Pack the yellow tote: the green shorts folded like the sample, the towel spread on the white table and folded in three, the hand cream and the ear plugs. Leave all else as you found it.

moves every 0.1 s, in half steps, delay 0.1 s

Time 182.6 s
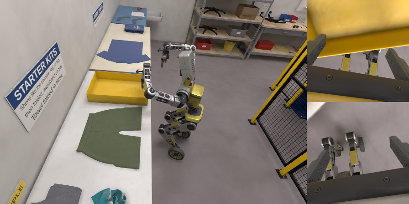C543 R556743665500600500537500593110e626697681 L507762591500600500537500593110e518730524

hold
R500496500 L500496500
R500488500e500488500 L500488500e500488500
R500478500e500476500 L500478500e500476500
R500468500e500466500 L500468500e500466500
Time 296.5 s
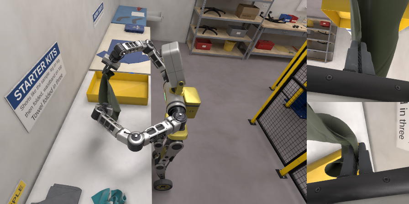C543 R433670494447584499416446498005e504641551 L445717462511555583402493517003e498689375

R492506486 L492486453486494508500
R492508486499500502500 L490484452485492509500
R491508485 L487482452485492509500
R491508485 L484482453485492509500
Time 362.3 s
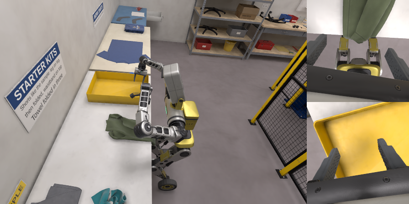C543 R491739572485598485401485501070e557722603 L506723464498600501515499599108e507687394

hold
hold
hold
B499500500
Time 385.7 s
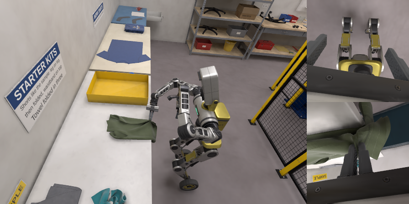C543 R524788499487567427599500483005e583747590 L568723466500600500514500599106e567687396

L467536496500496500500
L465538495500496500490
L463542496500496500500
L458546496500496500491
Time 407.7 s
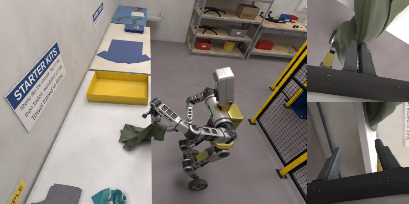C543 R563800486405517475484401496060e630786570 L528742450508600503470500595005e582704409

hold
hold
hold
hold
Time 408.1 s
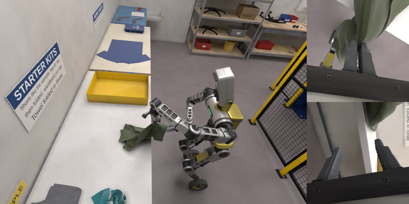C543 R563800486405517475484401496060e630786570 L528742450508600503470500595005e582704409

hold
hold
hold
hold
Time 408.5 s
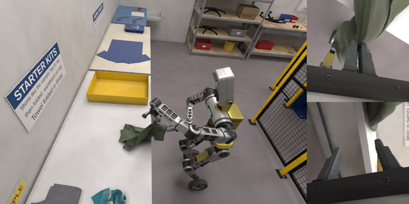C543 R563800486405517475484401496060e630786570 L528742450508600503470500595005e582704409

hold
hold
hold
hold
hold
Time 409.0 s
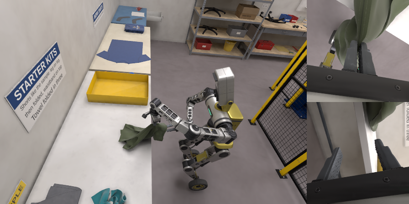C543 R563800486405517475484401496060e630786570 L528742450508600503470500595005e582704409

hold
hold
hold
R505488496508498502504
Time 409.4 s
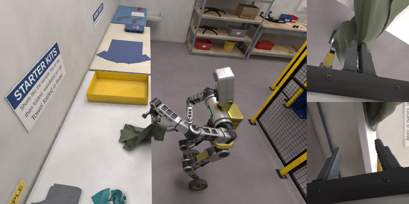C543 R563800486405517475484401496060e630786570 L528742450508600503470500595005e582704409

R508478491515496507508
R510472487518494509500
R513468487523494509505
R513466487524494510500
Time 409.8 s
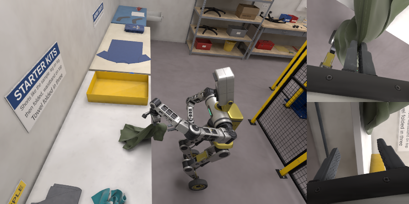C543 R565794484405515474490402482073e629786570 L528742450508600503470500595005e582704409

R512464484524492510504
R512464484526492511500
R512462484528492512505
R512462484529492513500e475496494
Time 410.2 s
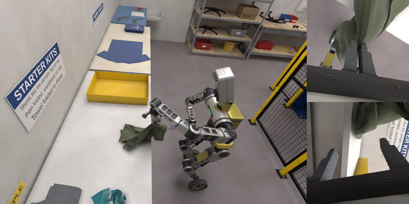C543 R568786480405512471500407463082e626786568 L528742450508600503470500595005e582704409

R512462484530492512505
R509462485532490513500
R508462484532490513504
R507462485533492515500
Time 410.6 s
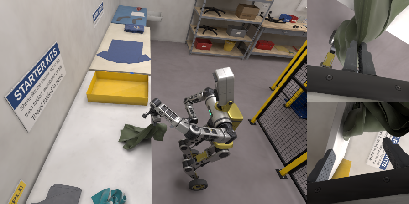C543 R570778477406510467511419443091e621785566 L528742450508600503470500595005e582704409

R505462484533492515504
R501464487533492515500
R501464487533492515504
R504466486533494515500
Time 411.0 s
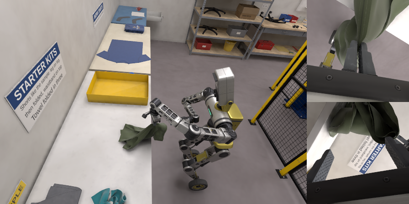C543 R571770474407507464524437426099e615784564 L528742450508600503470500595005e582704409

R504468486532494517503
R501470487532494517500e465484488
R498470487530494516503
R498472487529494513500
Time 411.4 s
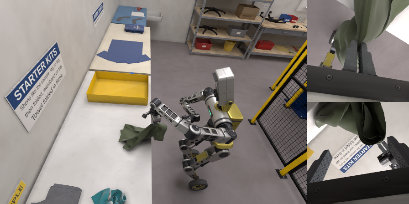C543 R571764471408504461534460415105e608781561 L528742450508600503470500595005e582704409

R500474488528494512500
R500476488527494514500
R499478490525496513504
R498480492523496512500
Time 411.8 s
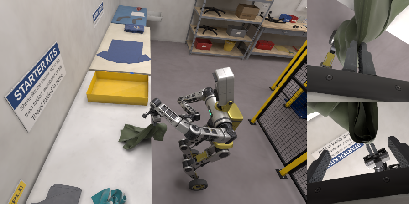C543 R571758469409503459540481410109e603778558 L528742450508600503470500595005e582704409

R498482492522496511500
R498486492520496510500
R500488493518496509500
R499492497510498506500
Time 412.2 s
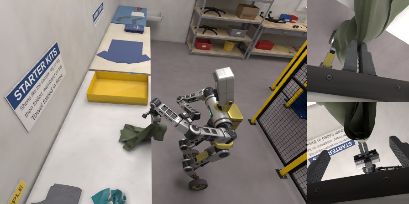C543 R571755467410502456544498410109e599774557 L528742450508600503470500595005e582704409

R498496499
R500500500500500500500
R500500500
R498502499
R486510492499498502500
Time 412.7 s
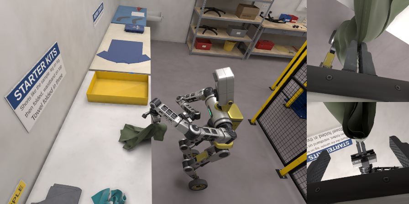C543 R571755467410502456544500410109e598774557 L528742450508600503470500595005e582704409

R472518485498496503500
R461522479499496506500
R456522476498496508500
R451518472496496507500
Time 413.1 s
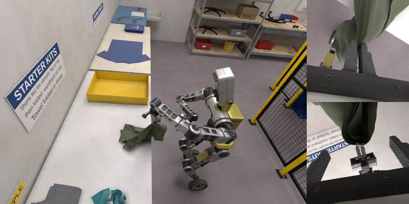C543 R564759463411498454546500411109e598773558 L528742450508600503470500595005e582704409

R448510470496494507500
R444504468
R443500470e474482477
R445498471
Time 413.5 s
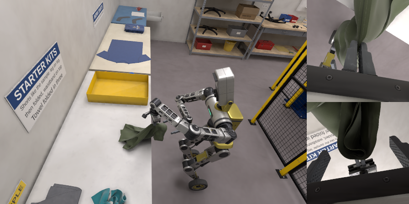C543 R553761457413494452548500412109e594771554 L528742450508600503470500595005e582704409

R448498473
R455496477
R462494481
R480496487
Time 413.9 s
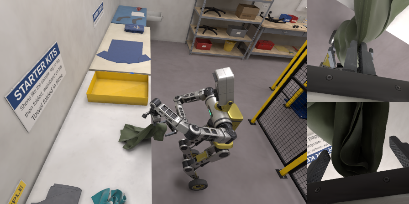C543 R542760451413494452548500412109e590768549 L528742450508600503470500595005e582704409

hold
hold
hold
R500500500
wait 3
R503502499
hold
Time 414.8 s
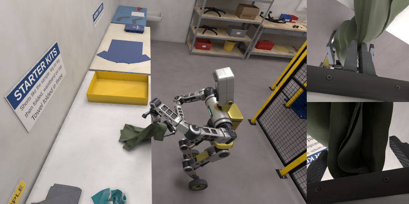C543 R541760450413494452548500412109e590768549 L528742450508600503470500595005e582704409

hold
hold
R500500500500500500481
hold
hold
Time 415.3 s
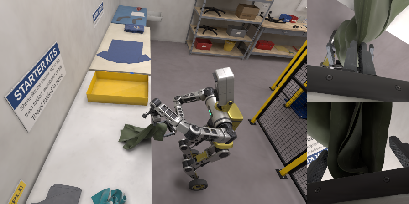C543 R541760450413494452548500413091e590768549 L528742450508600503470500595005e582704409

hold
R500498500500500500490
R500496500500500500490
R500496500500500500470
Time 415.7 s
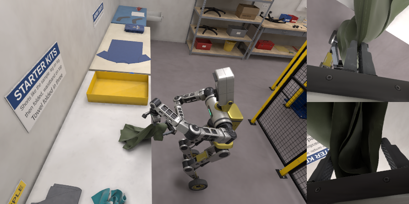C543 R541760450413494452548500412080e590768549 L528742450508600503470500595005e582704409

R500496500
R500496500500500500490
R500496500500500500490
R500496500500500500490
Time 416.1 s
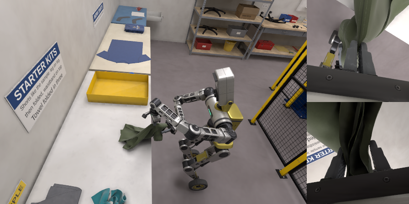C543 R541759450413494452548500412040e590768549 L528742450508600503470500595005e582704409

R500496500500500500490
R500496500500500500490
R500496500500500500490
R500496500500500500493
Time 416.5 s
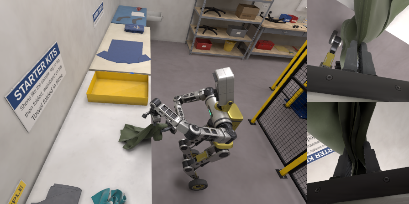C543 R541758450413494452548500413020e590767549 L528742450508600503470500595005e582704409

R500496500
hold
hold
hold
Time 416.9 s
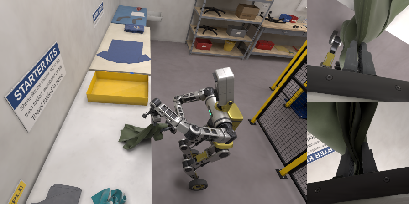C543 R541758450413494452548500413015e590767549 L528742450508600503470500595005e582704409

R499494497
R501490494500500500505
R502486492
R501484494500500500497
R501484494
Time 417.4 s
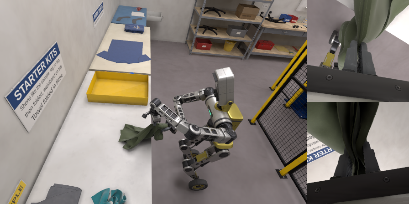C543 R541755449413494452548500413019e589766547 L528742450508600503470500595005e582704409

R502484492
R501486491
R500486493
R500490496
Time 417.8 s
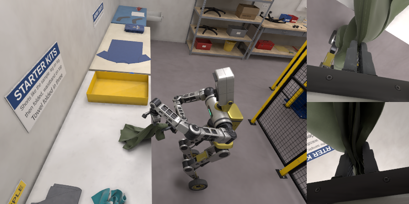C543 R541752447413494452549500413017e587765545 L528742450508600503470500595005e582704409

R501492498
R501496498
hold
hold
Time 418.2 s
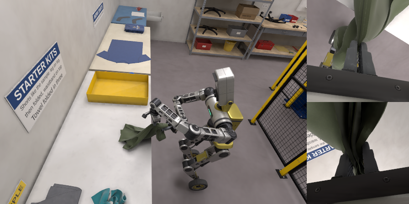C543 R541751447413494452549500413017e587765545 L528742450508600503470500595005e582704409

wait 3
R496500502
R491500506
R490498508
R490498508500500500493
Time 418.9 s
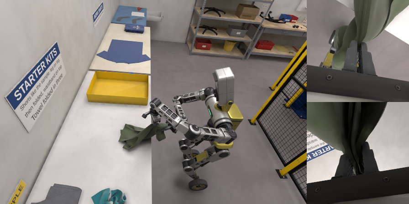C543 R540751447413494452548500413017e587765546 L528742450508600503470500595005e582704409

R494500506
R495500504
hold
hold
